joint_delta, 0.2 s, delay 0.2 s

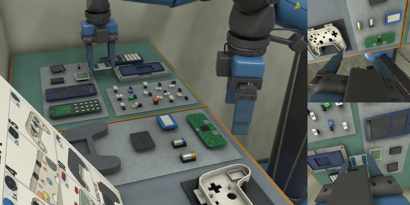R joints 18 13 88 0 -101 -86, 497 -351 44, 0 0 -100, 93 -38 0, 49. L joints -14 13 100 0 -113 -31, 495 116 110, 0 0 -100, -71 -71 0, 94. Torso joints 777. Camera 959 420 448, -56 -65 -51, -76 65 1

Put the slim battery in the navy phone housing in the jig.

R485385645501466514496
